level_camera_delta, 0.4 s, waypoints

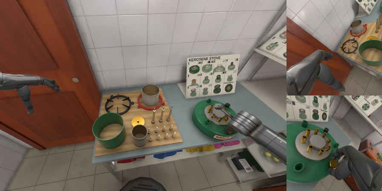R 457 542 285, 6 100 4, 86 -7 51, 28, tips 16 26 124, 24 68 125, 6 69 126, -10 42 56, -22 42 51. L -384 319 295, 0 100 0, -34 0 -94, 96, tips 15 12 123, 21 -106 124, 4 -106 125, -13 -107 122, -28 -104 102. Base. Head 5 45. Camera 632, 0 71 70, 100 0 0

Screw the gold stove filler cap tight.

R501499497500417499509t500495500i500506500m500506500r501499502l500499502 L500499498500500500500t500500500i500500500 B500500500
